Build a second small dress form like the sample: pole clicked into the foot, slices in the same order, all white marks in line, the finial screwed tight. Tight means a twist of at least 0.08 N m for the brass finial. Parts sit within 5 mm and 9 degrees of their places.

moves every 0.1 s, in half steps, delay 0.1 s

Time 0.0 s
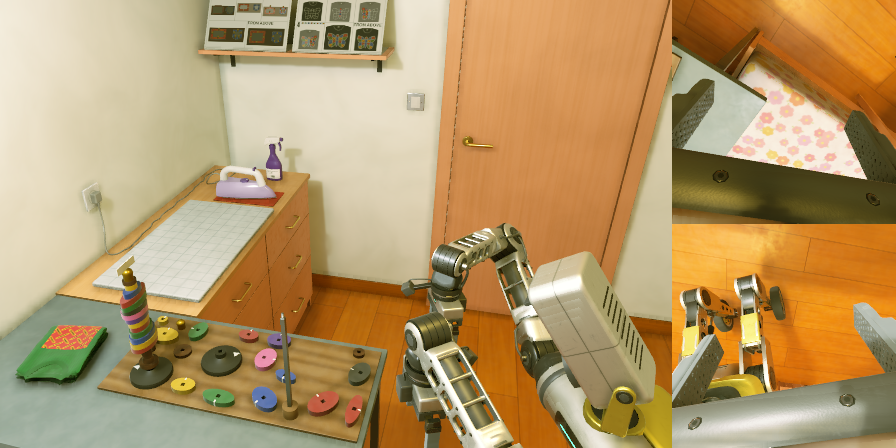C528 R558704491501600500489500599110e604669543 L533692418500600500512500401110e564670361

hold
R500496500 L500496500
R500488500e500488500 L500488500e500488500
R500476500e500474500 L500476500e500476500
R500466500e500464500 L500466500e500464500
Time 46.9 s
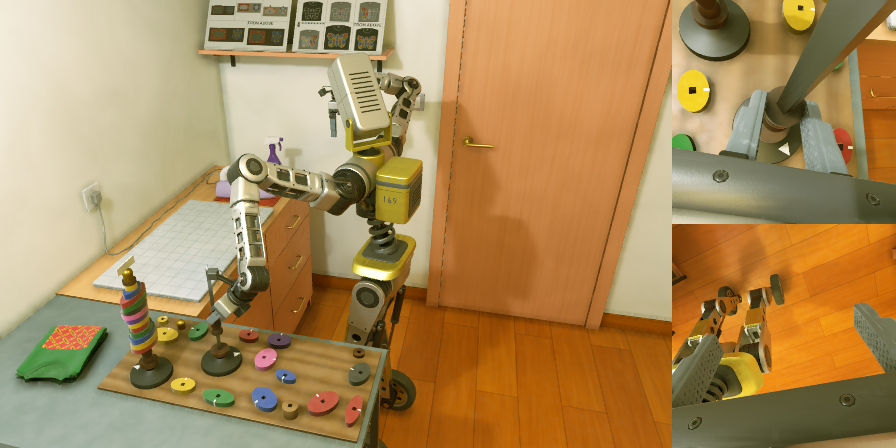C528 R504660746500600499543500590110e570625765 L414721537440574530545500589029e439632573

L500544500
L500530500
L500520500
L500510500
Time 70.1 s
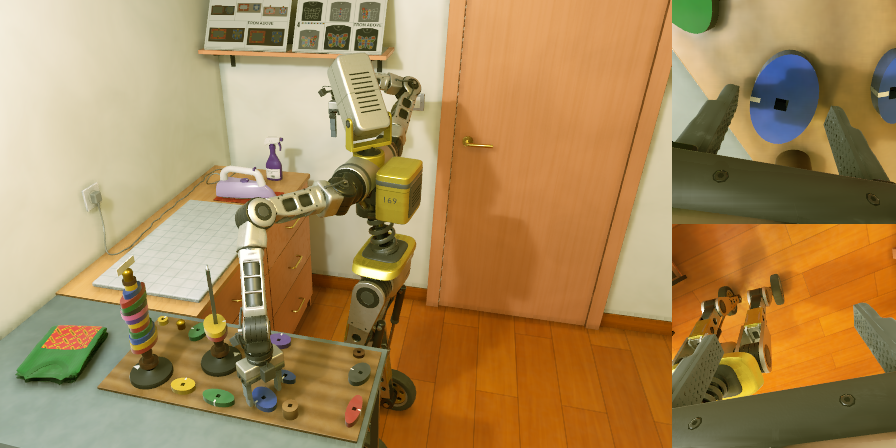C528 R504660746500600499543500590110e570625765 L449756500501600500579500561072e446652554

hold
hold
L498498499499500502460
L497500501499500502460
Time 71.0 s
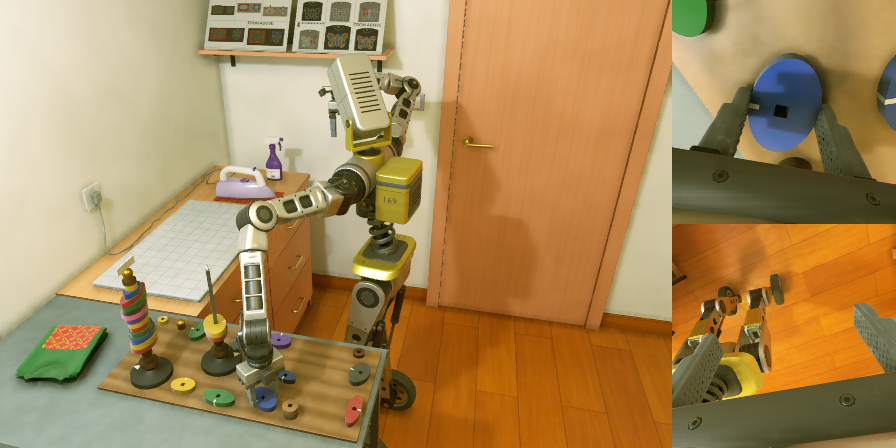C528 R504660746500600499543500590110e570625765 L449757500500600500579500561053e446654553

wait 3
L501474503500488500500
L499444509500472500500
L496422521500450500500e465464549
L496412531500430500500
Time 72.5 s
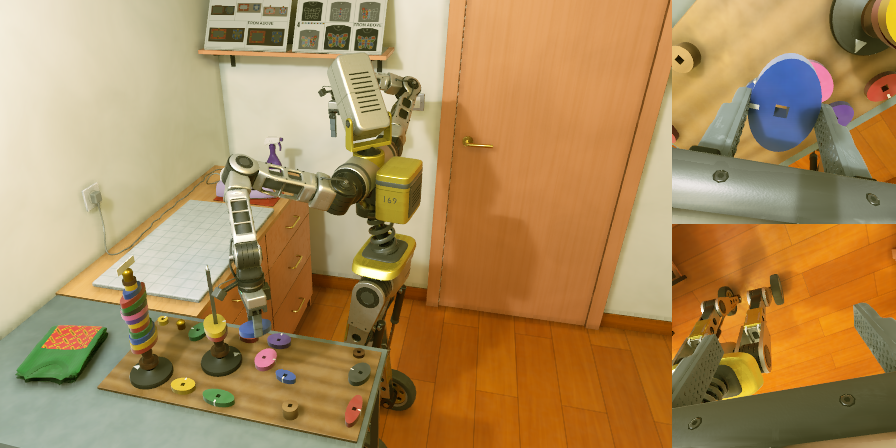C528 R504660746500600500543500590110e570625765 L443714522500600499455500590053e432635587

L474416557500416500500
L471412558502416501500
L470408557502416501500
L466408555501418498500
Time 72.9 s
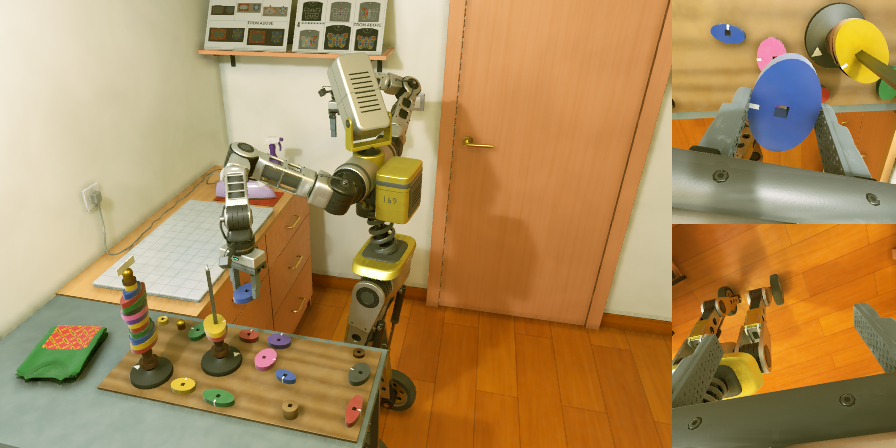C528 R504660746500600499543500590110e570625765 L438694534499600499411500545053e431632604

L463410550501418498500
L460414543502420501500
L459438526502432501500
L464466507501448498500e501498498
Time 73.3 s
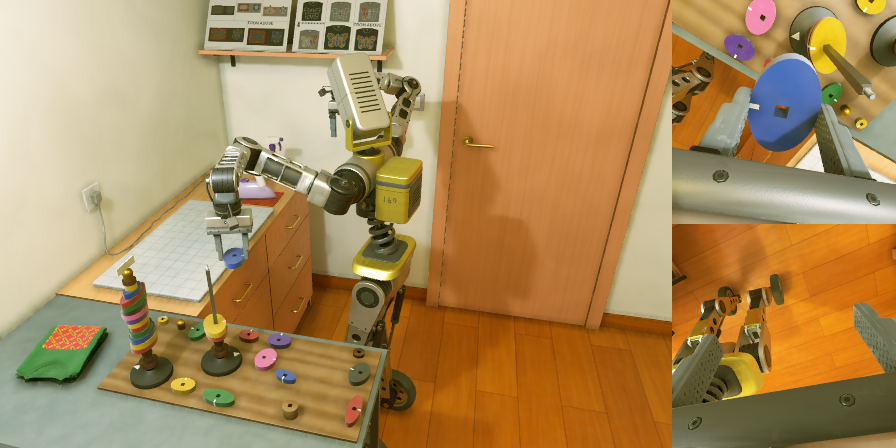C528 R504660746500600499543500590110e570625765 L430675545500600499401500487053e432632616

L478488497500472500500e502494494
L492498497
L498500499500498500500
hold
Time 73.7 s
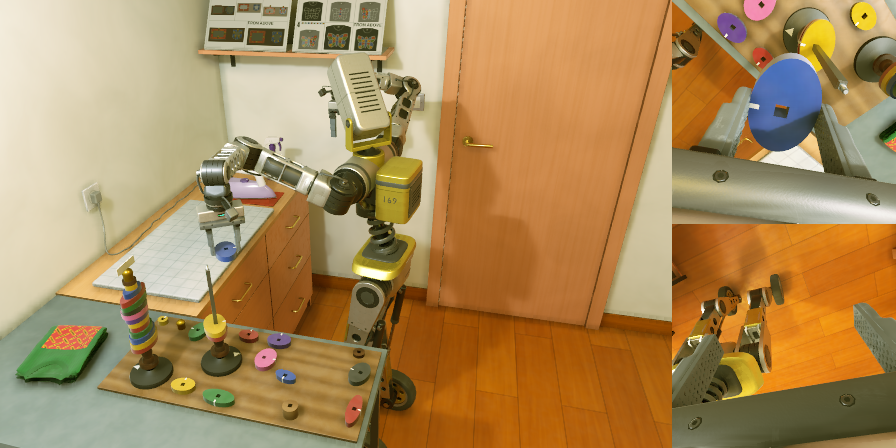C528 R504660746500600499543500590110e570625765 L426673545500600500405500470053e432632615

L500502500500500500500
hold
hold
L483500489500500500509
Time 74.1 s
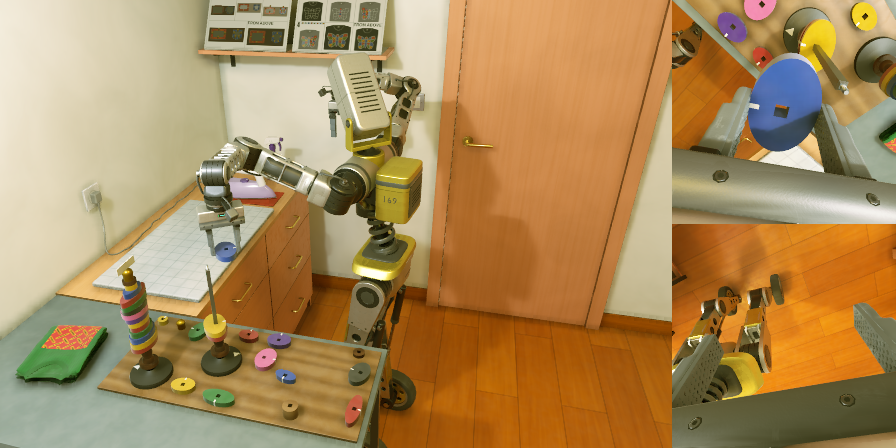C528 R504660746500600499543500590110e570625765 L426673545500600500405500469053e432632615

L465500477
L456504469
L456506469499502502509
L463504476
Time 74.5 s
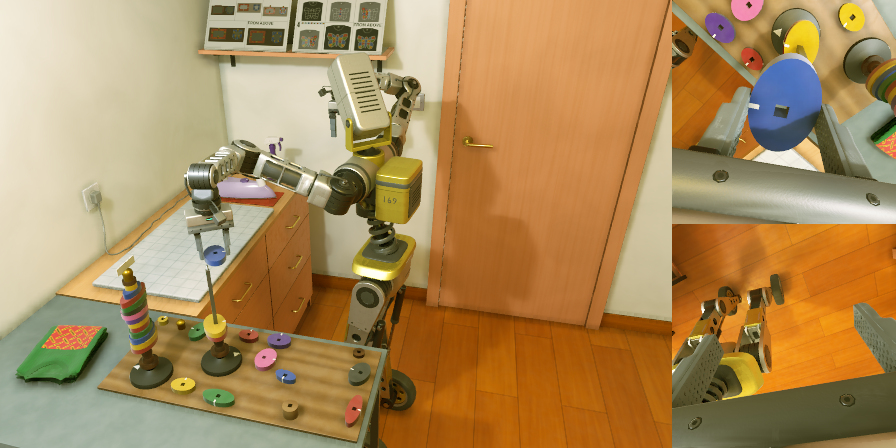C528 R504660746500600499543500590110e570625765 L418673540501600500405501469054e431632610

L475504483
L487514491500500500509
L495522497
L500526500
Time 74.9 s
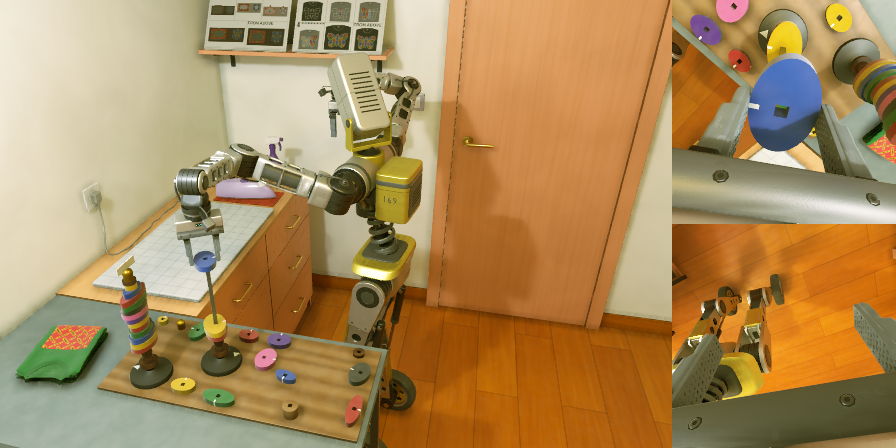C528 R504660746500600499543500590110e570625765 L414676537500600500405500470054e431634606

L502526501
L500530500
L500534500498500499500
L500536500484500495500
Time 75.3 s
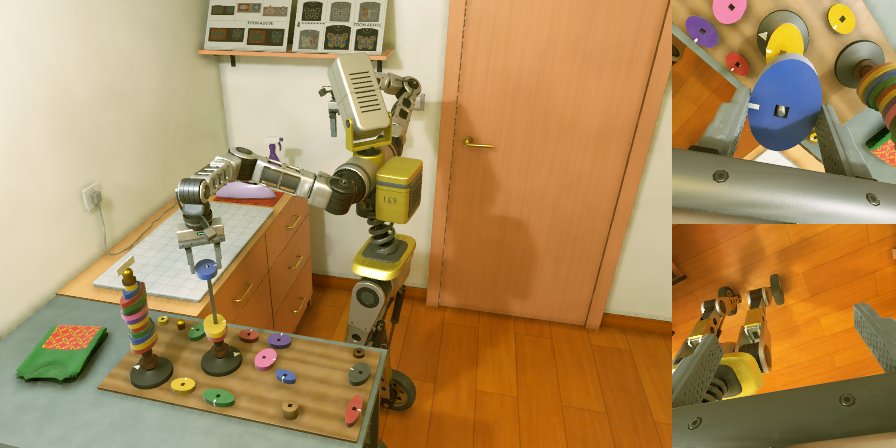C528 R504660746500600499543500590110e570625765 L414682537500600500405500470054e430636606

L500532500468500491500
L498528499460500488509
L499524497461500486500
L502520497461500486500
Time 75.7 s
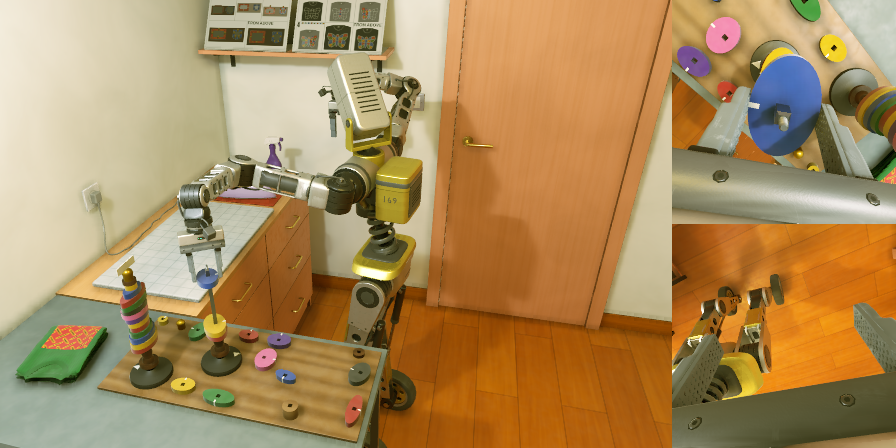C528 R504660746500600499543500590110e570625765 L414689537507597477405500470055e428646616

L501520498460500488500
L501520498460500488500
L501522498461500486500
L499528497463498487500
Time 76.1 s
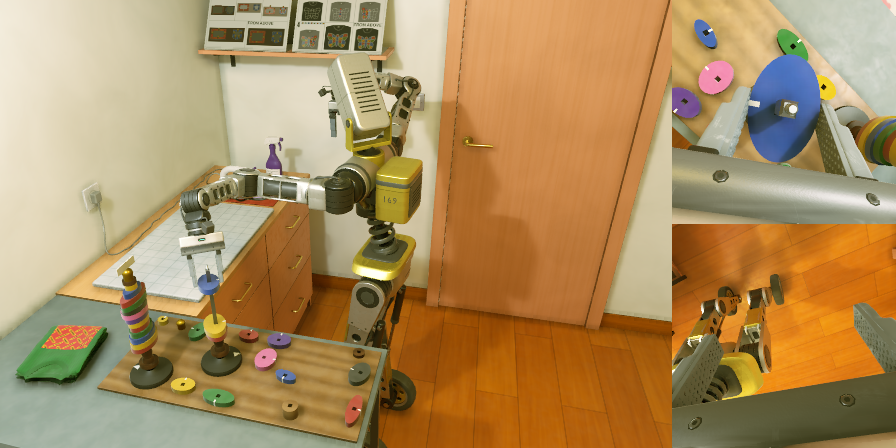C528 R504660746500600499543500590110e570625765 L414693536516585449405500470055e429661629

L498536499466498490500
L500556500
L500578500500500500500
L498584499506500502500
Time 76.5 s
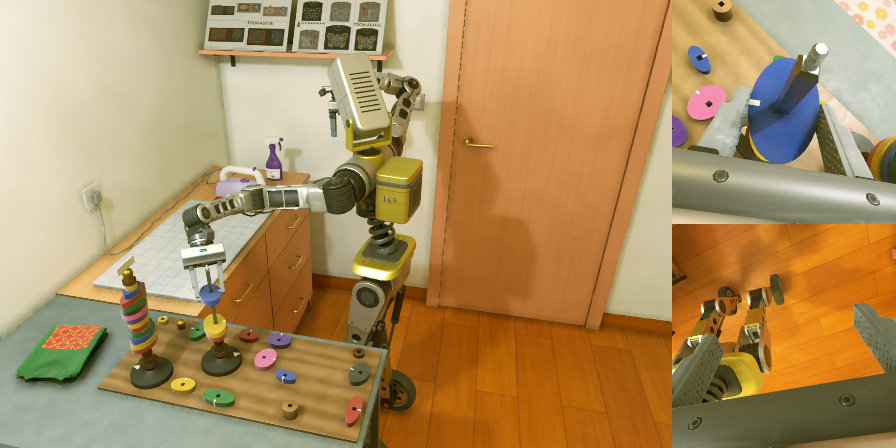C528 R504660746500600499543500590110e570625765 L414703536521573434405500469055e433677635

L497576501
L499560502502502501500
L499544502
L500530500
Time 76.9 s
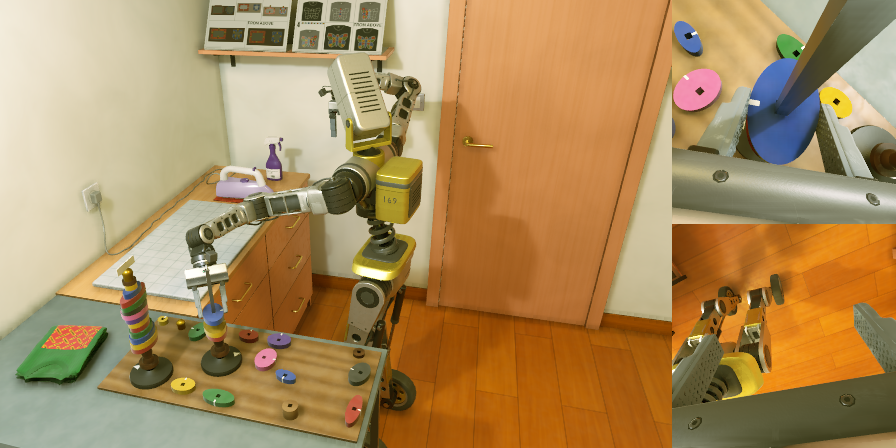C528 R504660746500600499543500590110e570625765 L414718536520574436405500470054e435685635

L500520500
L500510500
L500502500500500500514
hold
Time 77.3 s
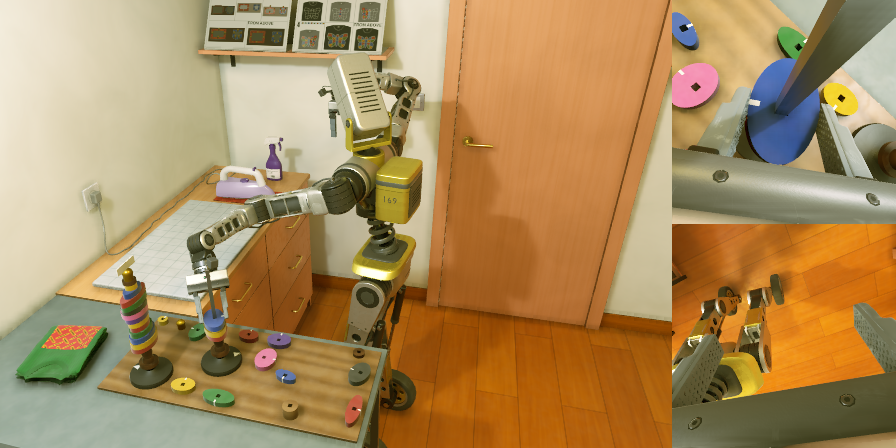C528 R504660746500600499543500590110e570625765 L414722536520574436405500470054e436687635

hold
hold
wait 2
L493486517503502499500
L485474538508506503500
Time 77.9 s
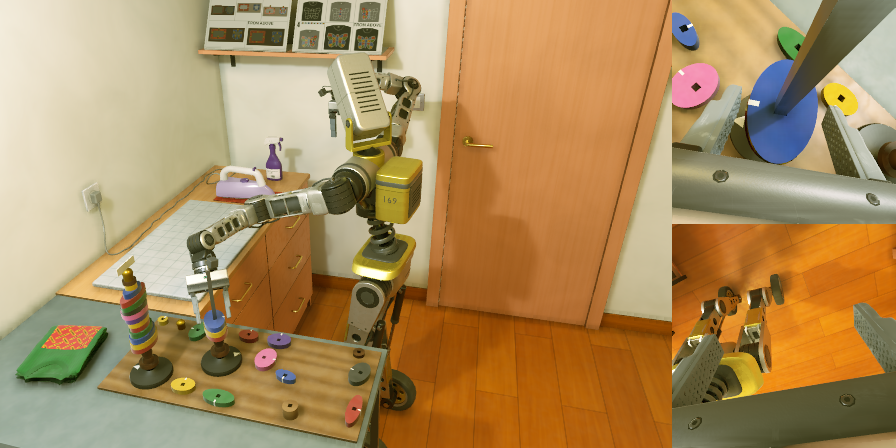C528 R504660746500600499543500590110e570625765 L414722536520574436405500470068e436687635

L468482560520518506500
L454504573536530507496
L446530567544540505500
L443550558547544505500
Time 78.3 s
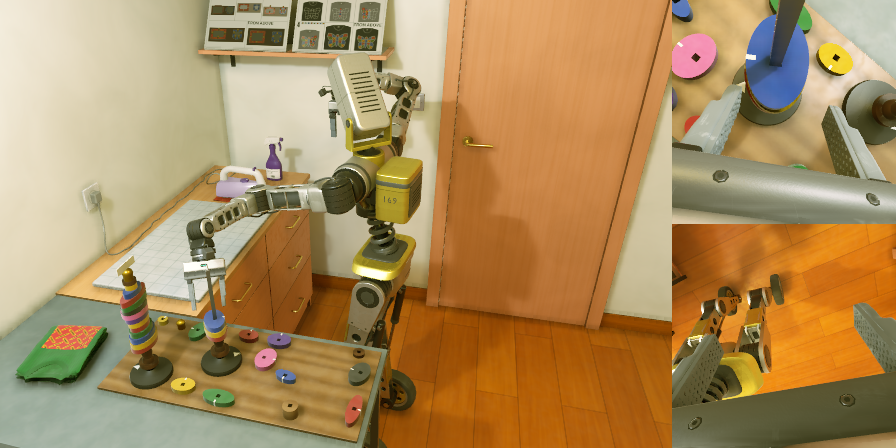C528 R504660746500600499543500590110e570625765 L408719548510584446401500483064e436679641

L441566550548546500500
L445572547548546496500
L454578544545544494500
L465580539539540492500
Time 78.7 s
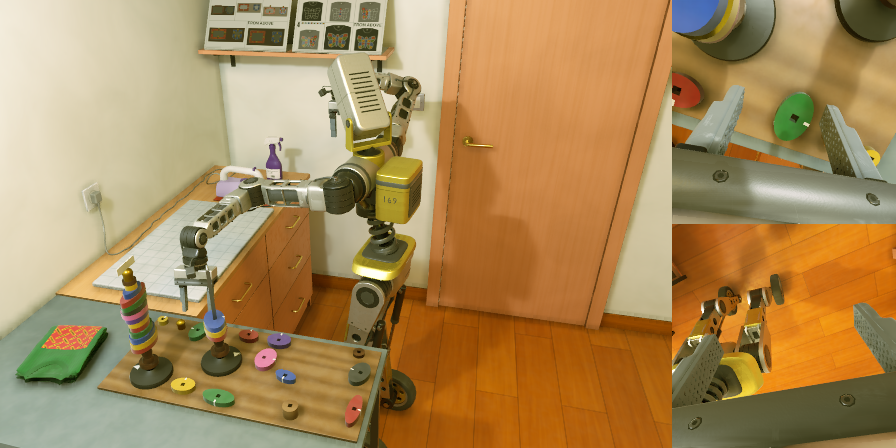C528 R504660746500600499543500590110e570625765 L395732560497598479401501517064e432672634

L480570527526530493500
L490550515512518496500
L498526506506508499500
hold
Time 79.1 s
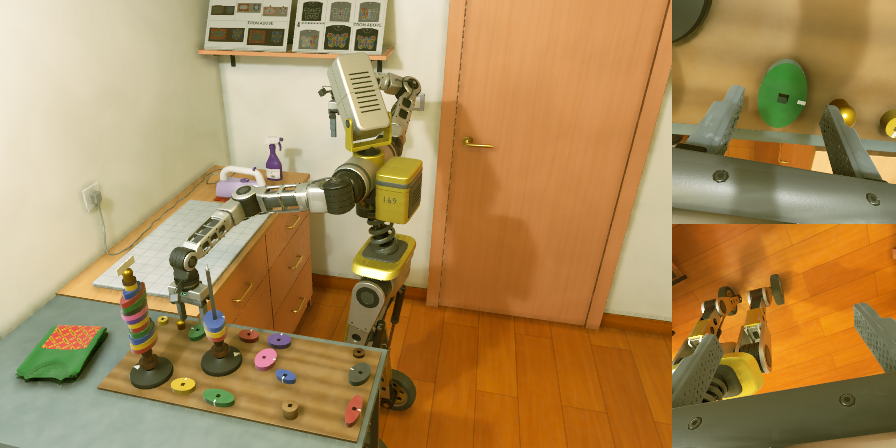C528 R504660746500600499543500590110e570625765 L390747566500600499408500540064e429676625

L500500500500500500500
L500500500
L502504501
L504520508
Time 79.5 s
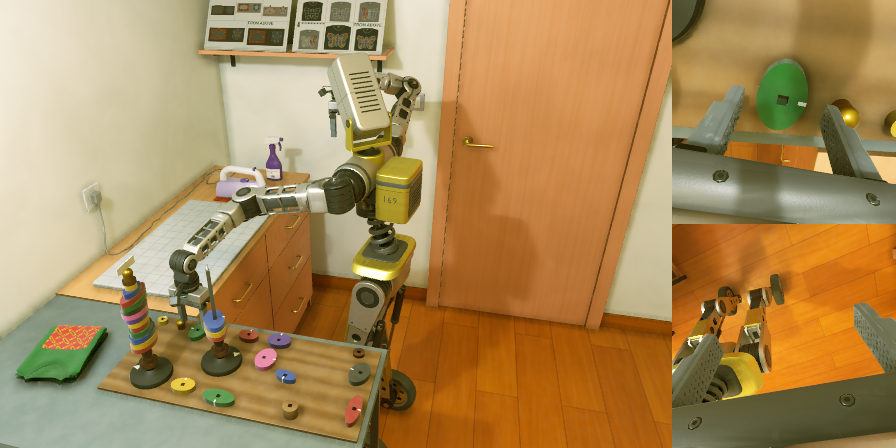C528 R504660746500600499543500590110e570625765 L390748566500600500409500541064e429676625

L506538513
L505544511
L502538504
L500522500
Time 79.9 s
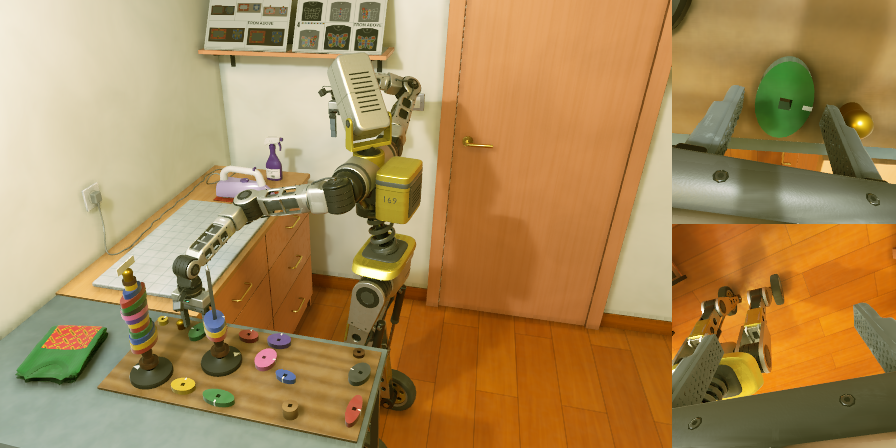C528 R504660746500600499543500590110e570625765 L391755568500600500409500540064e430679625

L500508500500498500500
hold
hold
L501498498500500500460
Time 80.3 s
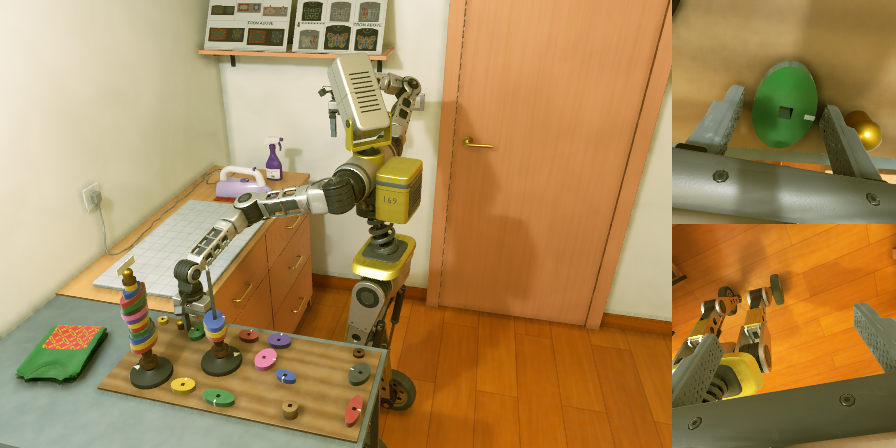C528 R504660746500600499543500590110e570625765 L391758568500600500408500540064e430681625

L500498500500500500460
L500500500500500500460
L500500500500500500490
L500500500500500500490
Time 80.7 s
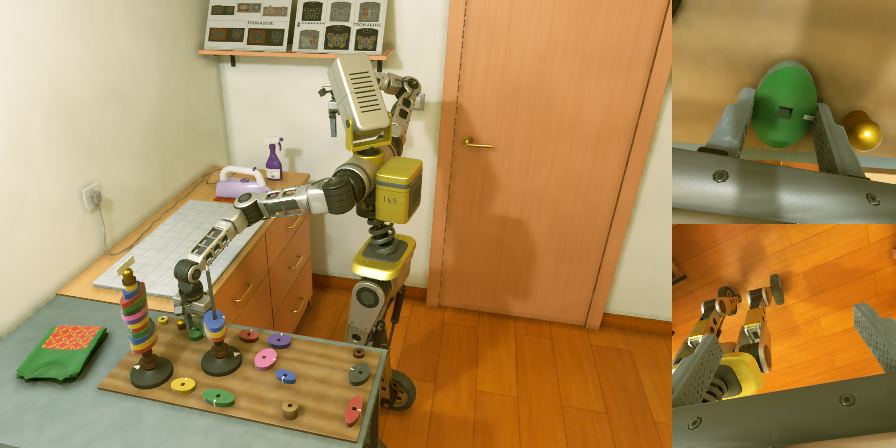C528 R504660746500600499543500590110e570625765 L391757568500600500408500540047e430681625

L500500500500500500490
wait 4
L501474498500518500500
L504444498500540500500
L507416497500558500500
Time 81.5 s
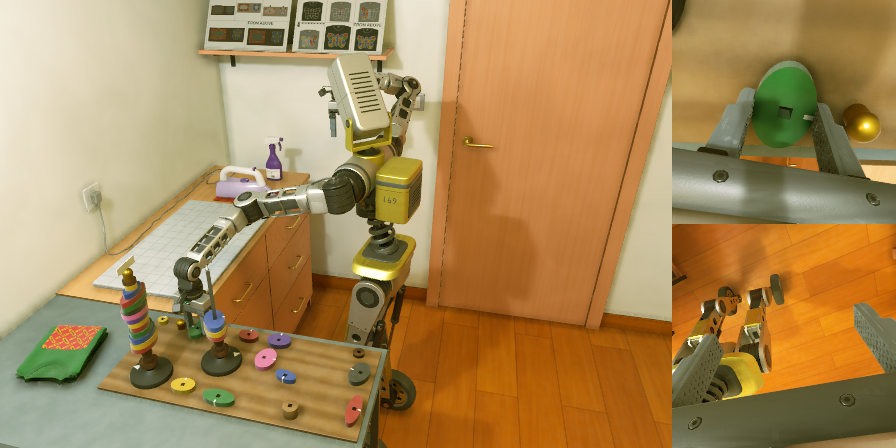C528 R504660746500600499543500590110e570625765 L391754568500600500412500548047e430680625

L512400496500570500500
L517392492500576500500
L523392491501578498500e498438511
L527392489499580497500e498440506
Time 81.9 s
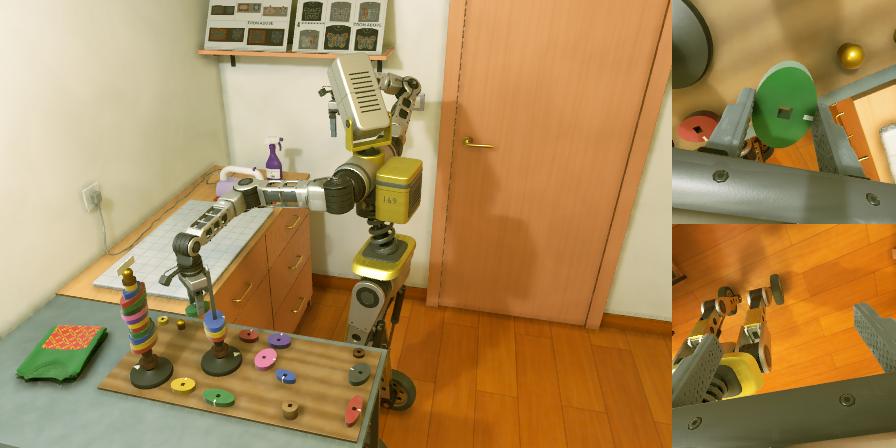C528 R504660746500600499543500590110e570625765 L394732566499600500449500586047e429670629

L530392487498580499500
L534392484500580500500
L538394482501580498500
L540394479501580498500
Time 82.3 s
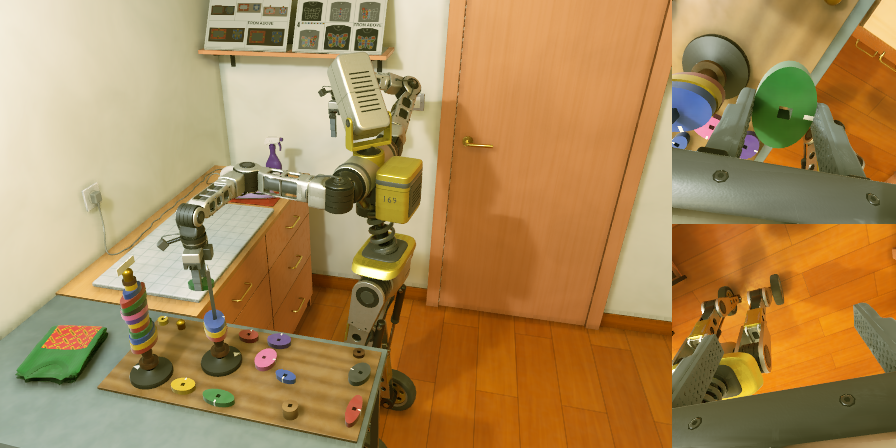C528 R504660746500600499543500590110e570625766 L401708563499600500507500600047e430657630

L544396476501580498500
L549398473501580498500
L555400467498578499500
L559408458498576499500
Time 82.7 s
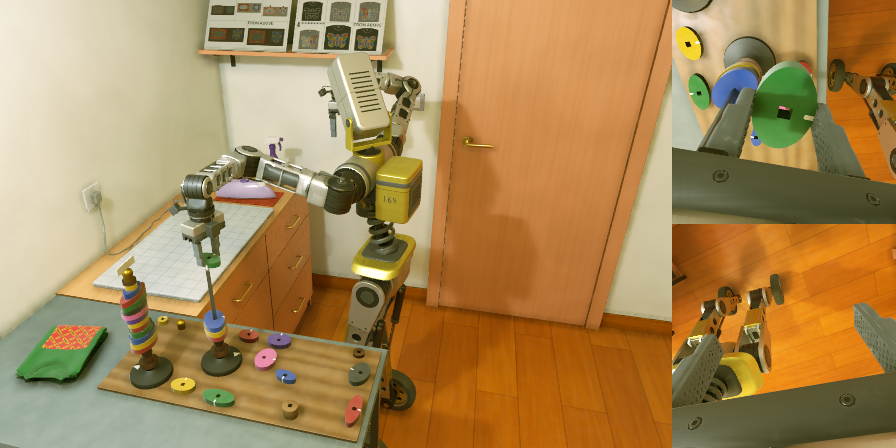C528 R504660746500600499543500590110e570625766 L411685558500600500562500578047e431643627

L563420448501572498500e521424457
L558448433501562498500e529420442
L548476424500548500500e524438434
L518502440498530499500
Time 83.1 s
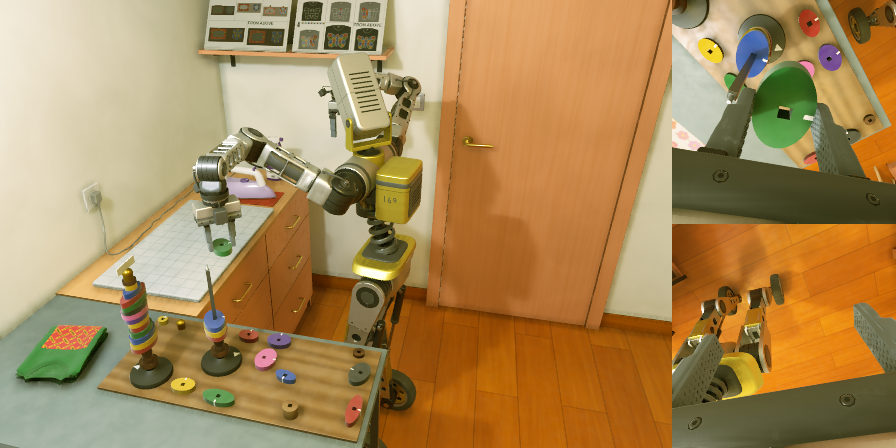C528 R504660746500600499543500590110e570625765 L424670545500600500592500539047e436626617

L491518463498512499500
L487516484
hold
L500500500
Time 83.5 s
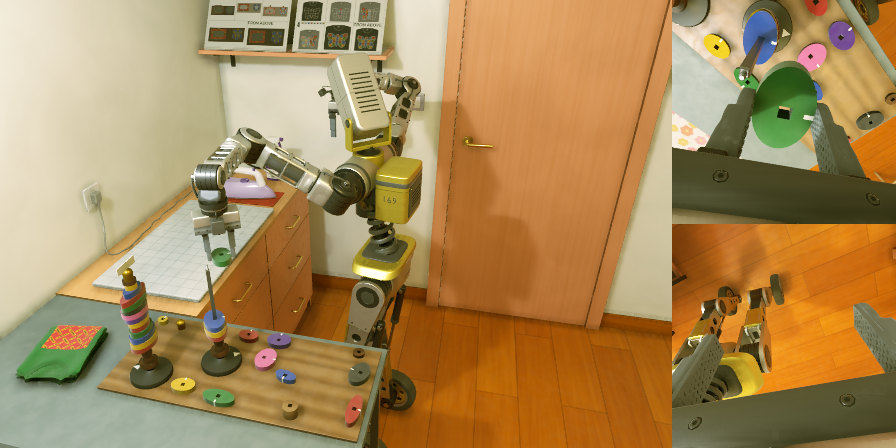C528 R504660746500600499543500590110e570625765 L424673538501600500595500531047e436623609

hold
L496502499500500500509
L484502499
L472502498
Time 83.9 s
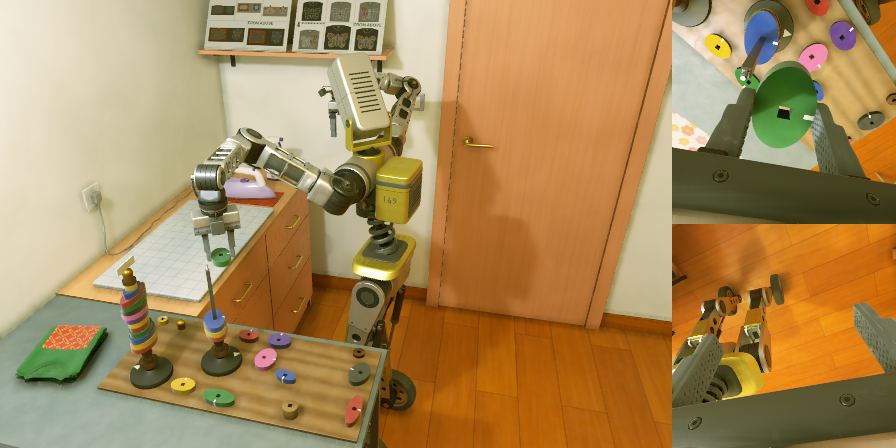C528 R504660746500600499543500590110e570625765 L424673538500600500595500531048e436624609

L463502497500502500509
L462506496
L468506498499500502509
L477506499
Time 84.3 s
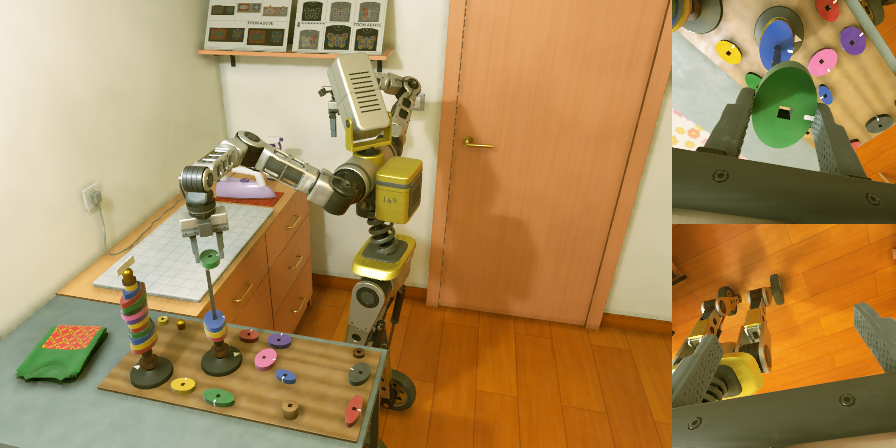C528 R504660746500600499543500590110e570625765 L416674537500600500595500530048e435625607

L490514501
L498522499
L500526500
L500530500
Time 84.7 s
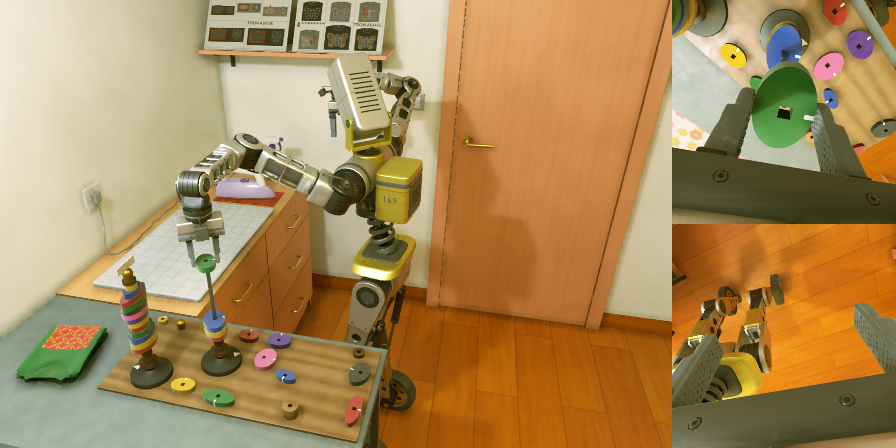C528 R504660746500600499543500590110e570625765 L414677537500600499595500530048e434627607

L500534500503500499500
L500536500508500503509
L499536502522502507500
L499532502536500511500
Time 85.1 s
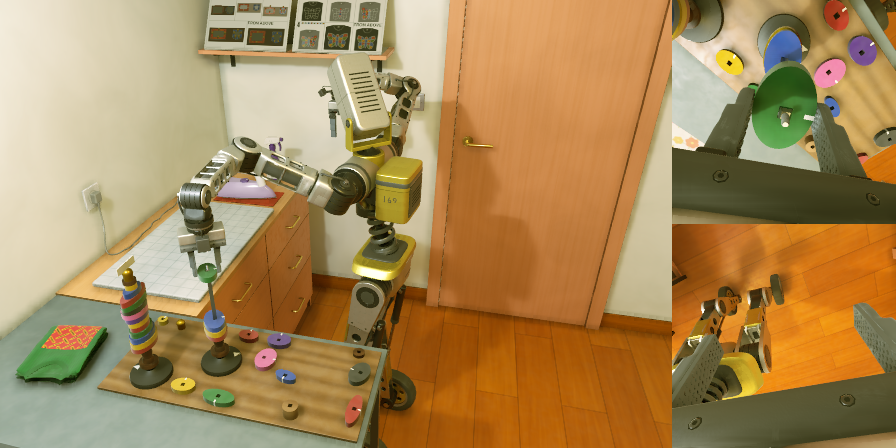C528 R504660746500600499543500590110e570625765 L414685537499600504595500530048e433629606

L499528502543500514500
L499524502543500514500
L499520502543500514500e529488416
L499520502542500513509e541484409
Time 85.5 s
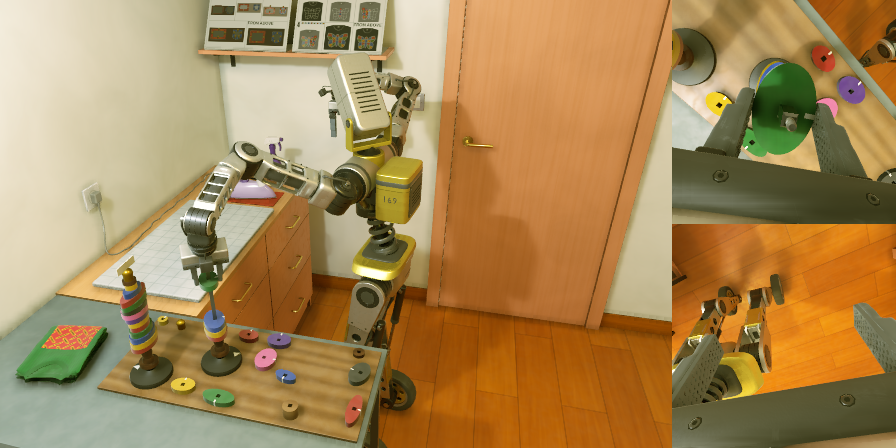C528 R504660746500600499543500590110e570625765 L414690537489593535595500530049e435627590

L499522502541500515500e548490405
L499526502539500514500e548504409
L499540502529500510500e530522429
L499556502517498507500
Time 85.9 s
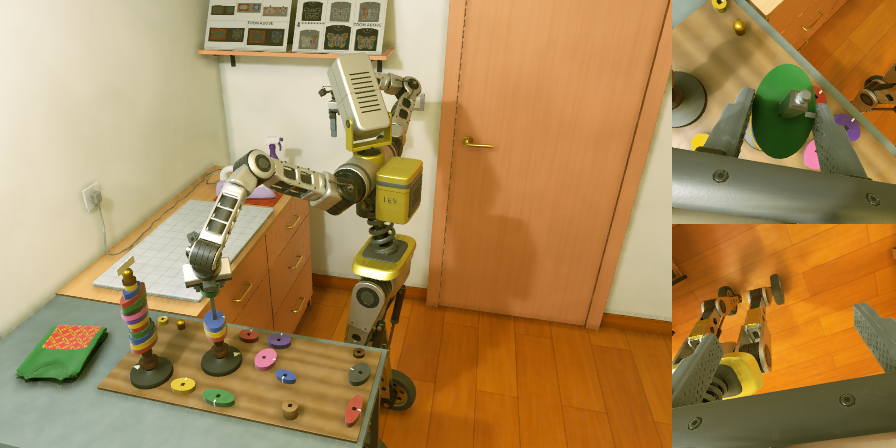C528 R504660746500600499543500590110e570625765 L414696538481577561596500529049e445626570

L500572500
L500580500500500500500
L500568500
L500550500
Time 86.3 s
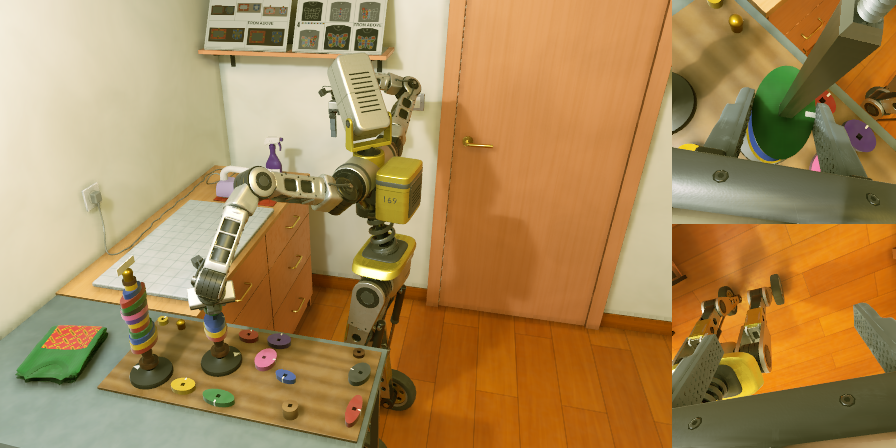C528 R504660746500600499543500590110e570625765 L414711538480574565596500530049e445634562

L500532500
L501522498
hold
L500504500498500499514
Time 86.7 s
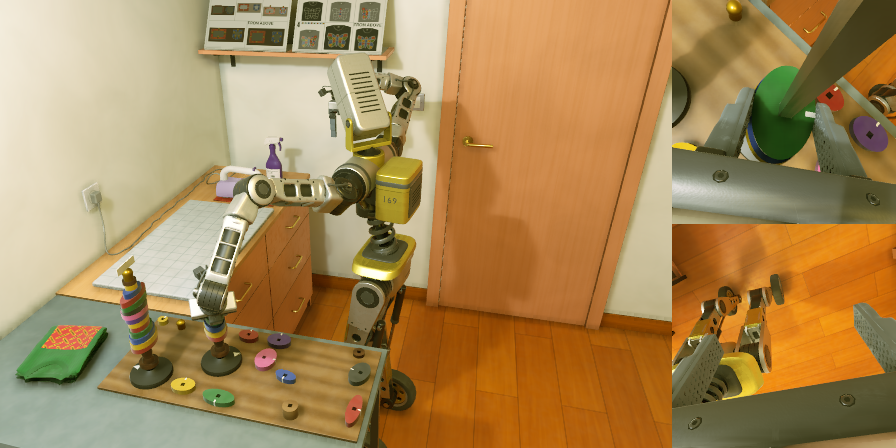C528 R504660746500600499543500590110e570625765 L414718538480574564595500530048e445638560

hold
hold
hold
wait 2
L513486484498496499500
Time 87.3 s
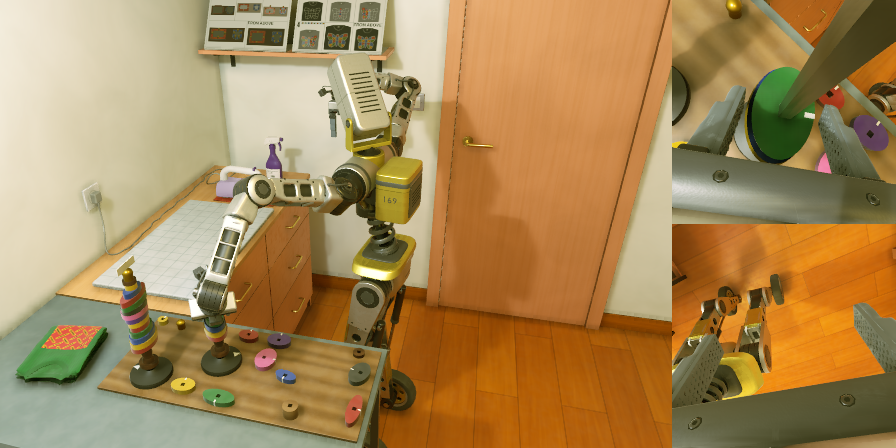C528 R504660746500600499543500590110e570625765 L414718538480574564595500530062e445638560

L529474471497492498500
L560480467487480494500
L583498476476466489496
L583522502468456484500
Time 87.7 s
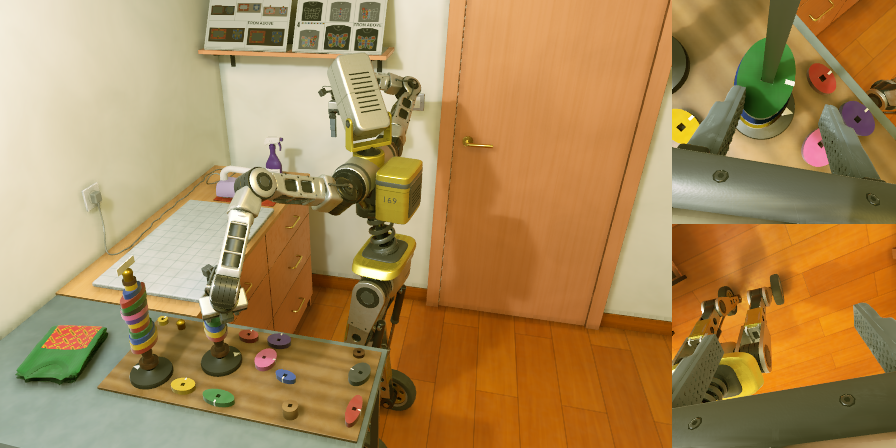C528 R504660746500600500543500590110e570625765 L423715532476580556591499541061e446634561

L569544529464452479500
L543560555464450471500
L518568574467450466500
L494572585473454465500
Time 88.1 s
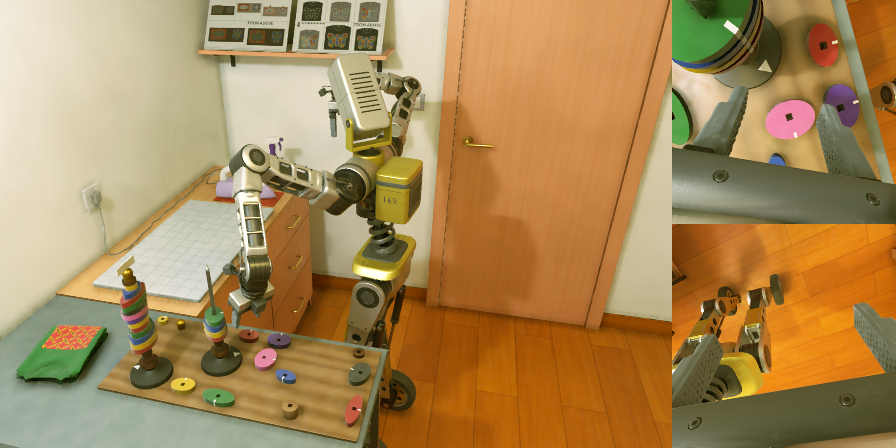C528 R504660746500600500543500590110e570625765 L435725540476594523570500571058e441625577

L481570588478458469500
L473568581483460472500
L471566569488464478500
L475558548494472484500
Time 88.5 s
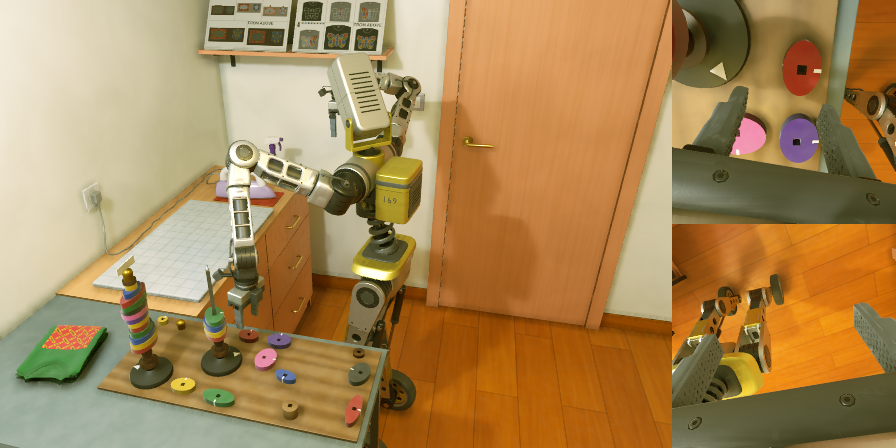C528 R504660746500600499543500590110e570625765 L431740558495600503545500590058e432631603

L485544526497480491500
L492524512499490497500
hold
L500500500
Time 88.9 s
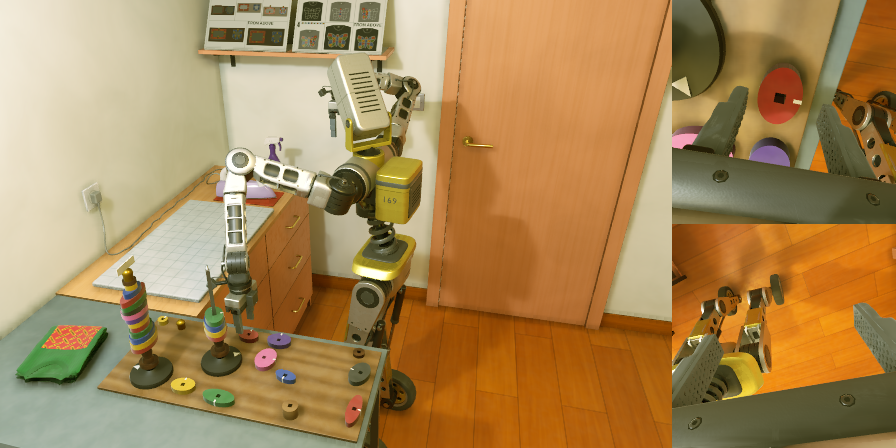C528 R504660746500600499543500590110e570625765 L428748563500600500533500594058e429639612

hold
L501504498
L505520496
L512538493
L509542494
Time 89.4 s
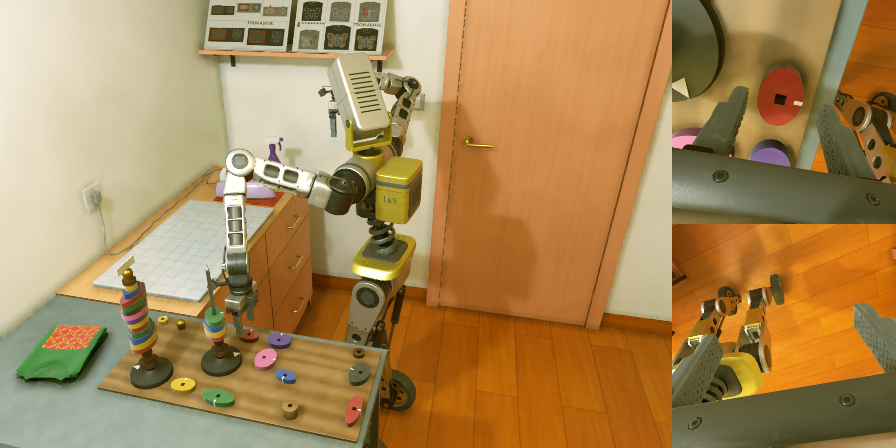C528 R504660746500600499543500590110e570625765 L429750563500600500533500594058e428641610

L504538498
L500522500
hold
hold
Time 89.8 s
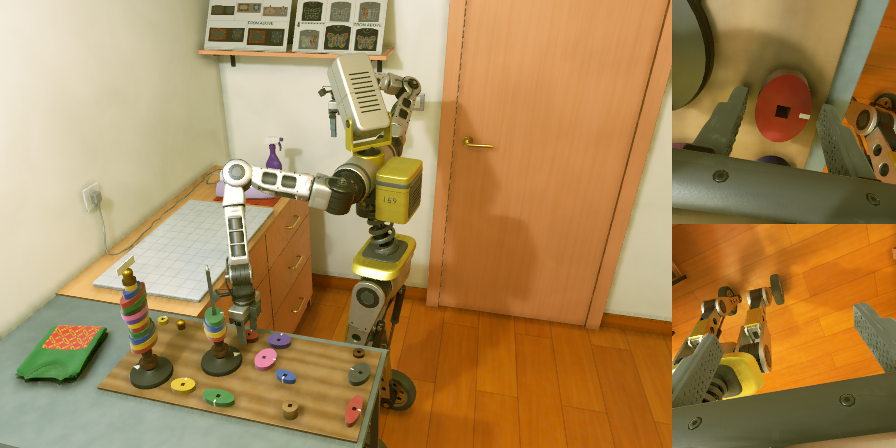C528 R504660746500600499543500590110e570625765 L430757562500600500533500594058e427646607

L500500500500500500460
L500500500500500500460
L500500500500500500460
L500500500500500500490
L500500500500500500490
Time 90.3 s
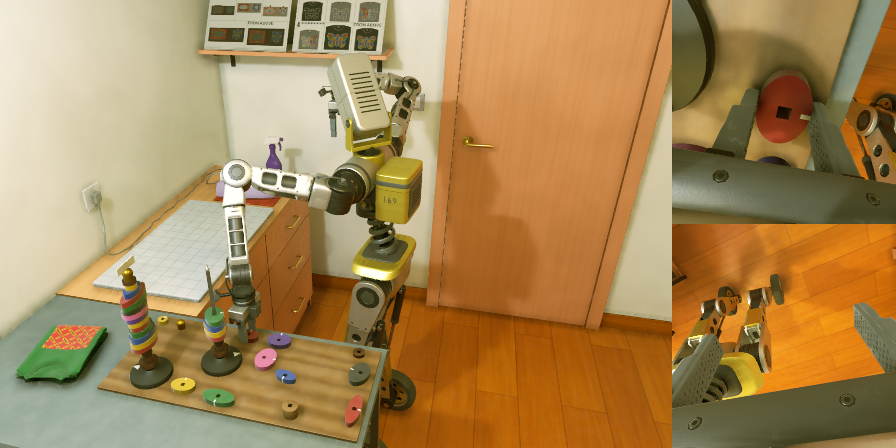C528 R504660746500600499543500590110e570625765 L430757562500600500533500594041e427646607

L500500500500500500490
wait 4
L502472504
L506440509500502500500
L509408508500508500500
L509390501500512500500
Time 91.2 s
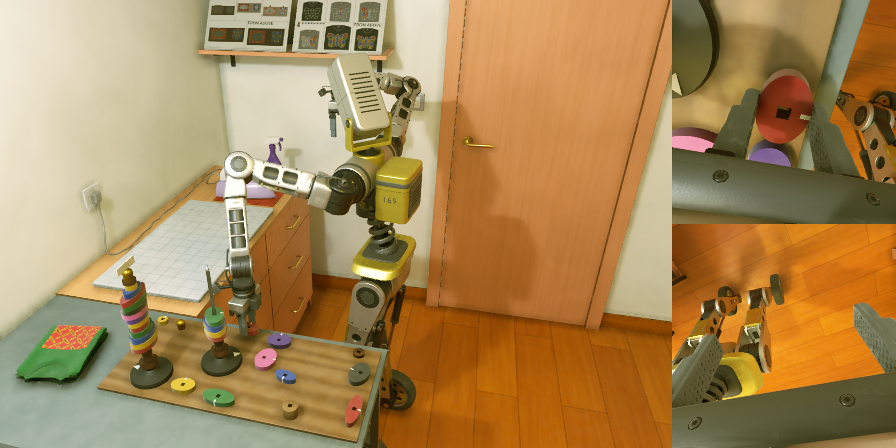C528 R504660746500600499543500590110e570625765 L431749563500600500535500594041e428641610

L508382491500520500500
L509380479501530498500
L509382465501538498500
L506384454500542500500
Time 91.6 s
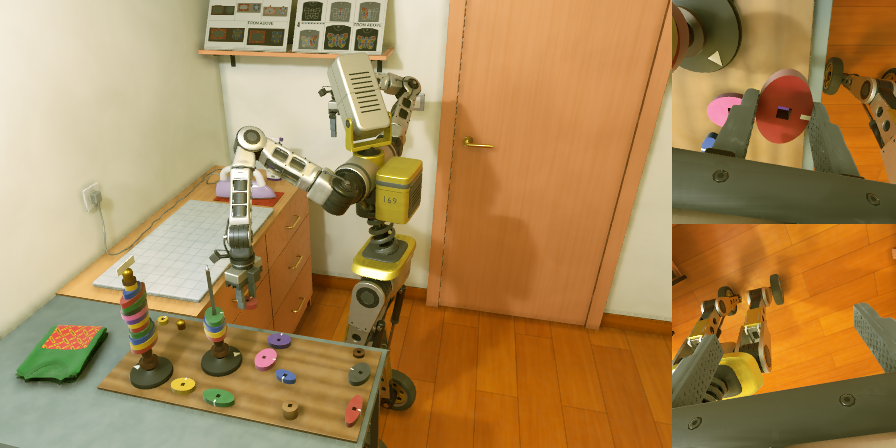C528 R504660746501600499543500590110e570625765 L433723560500600500551500586041e436625617

L504386447500546500500
L499388444499548497500
L491388444499548497500
L485388447500546500500
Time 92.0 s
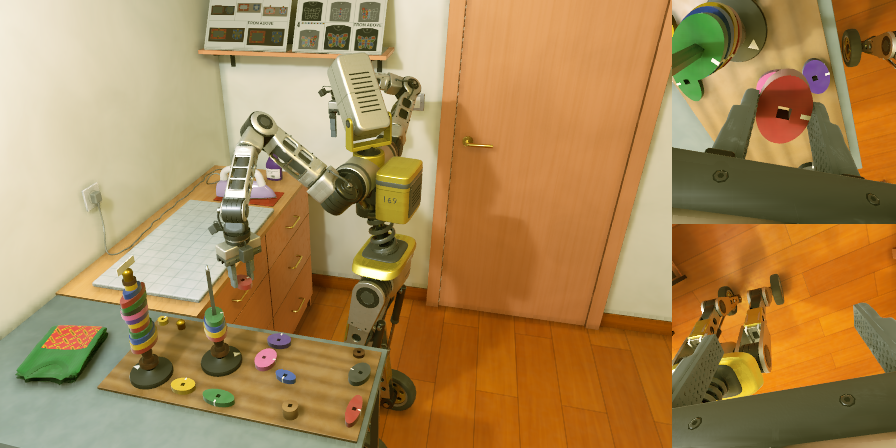C528 R504660746500600499543500590110e570625765 L433698549500600500577500564041e444614614

L477394451500542500500
L469404456498538499500
L462432467498532499500
L462462482500522500500
